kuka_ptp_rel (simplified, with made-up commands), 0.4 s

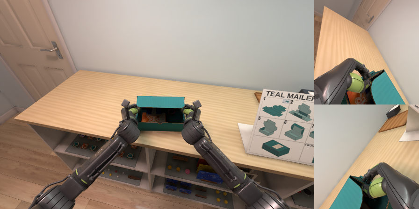R joints 27 19 -38 101 -21 -66 146, 620 -131 978, 84 46 -29, 41 -88 -24, 2, tips 17 40 123, 24 55 125, 5 59 125, -10 43 55, -22 42 51. L joints 30 17 -42 97 -21 -65 148, 625 95 975, 81 -50 -29, -44 -86 25, 2, tips 15 -40 123, 23 -56 124, 6 -58 124, -10 -42 56, -22 -42 51. Torso joints 473. Base. Head 0 41. Camera 106 0 1449, 75 0 -66, 0 -100 0

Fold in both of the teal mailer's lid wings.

R: PTP_REL {A1 -0.87, A2 0.13, A3 -0.06, A4 -0.22, A5 -1.48, A6 1.70, A7 1.13}
R: GRIP(0.0)
L: PTP_REL {A1 -1.07, A2 0.05, A3 -0.08, A4 -0.31, A5 -2.07, A6 1.72, A7 1.47}
L: GRIP(0.0)
